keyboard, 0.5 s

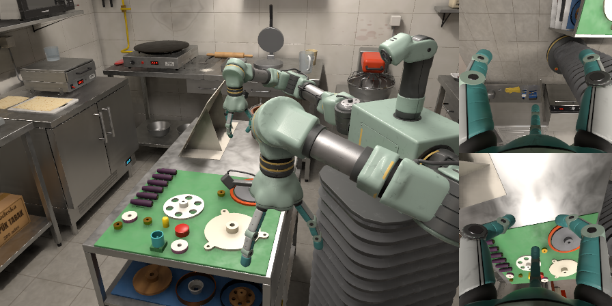R 8 601 1351, 0 100 3, 54 2 -84, 74, tips 0 -46 146, 39 22 146, -39 22 147. L 73 476 560, 0 100 0, -27 0 96, 142, tips 0 82 147, 71 -41 147, -71 -41 147. Base. Camera 779, -1 46 89, 100 3 0

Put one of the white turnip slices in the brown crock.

R> a18 r1 s41 L> d1
